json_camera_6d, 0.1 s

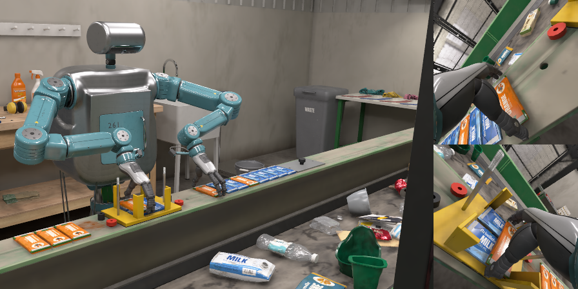R -254 195 1569, -8 98 16, 71 17 -68, 96, tips 16 -18 119, 21 113 120, 4 113 122. L -35 172 1793, 4 96 28, -71 -17 68, 96, tips 15 26 115, 21 -120 115, 4 -120 116. Base. Camera 593, 3 -97 -23
{"right": {"position": [-0.254, 0.195, 1.569], "rotation": [0.700, -0.055, 0.712, 0.709, 0.169, -0.684], "gripper": 0.096, "thumb": [0.016, -0.018, 0.119], "index": [0.021, 0.113, 0.120], "middle": [0.004, 0.113, 0.122]}, "left": {"position": [-0.035, 0.172, 1.793], "rotation": [-0.702, 0.225, -0.676, -0.711, -0.170, 0.682], "gripper": 0.096, "thumb": [0.015, 0.026, 0.115], "index": [0.021, -0.120, 0.115], "middle": [0.004, -0.120, 0.116]}, "base": [0.000, 0.000, 0.000]}

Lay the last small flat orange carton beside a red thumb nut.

{"right": {"position": [-0.254, 0.195, 1.569], "rotation": [0.699, -0.054, 0.713, 0.710, 0.170, -0.684], "gripper": 0.096, "thumb": [0.015, -0.016, 0.120], "index": [0.021, 0.108, 0.122], "middle": [0.004, 0.109, 0.122]}, "left": {"position": [-0.035, 0.172, 1.793], "rotation": [-0.702, 0.225, -0.676, -0.711, -0.170, 0.682], "gripper": 0.096, "thumb": [0.016, 0.026, 0.115], "index": [0.021, -0.120, 0.115], "middle": [0.004, -0.120, 0.116]}, "base": [0.000, 0.000, 0.000]}
